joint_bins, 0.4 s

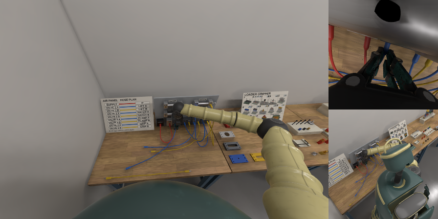R joints 73 34 90 105 -112 -81 63, 710 -31 86, 12 2 -99, 17 -99 0, 12. Torso joints 757. Head 6 43. Camera 134 8 810, 73 7 -68, 10 -100 0

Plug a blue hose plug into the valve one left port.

128 127 128 125 129 129 126 54 128 128 128
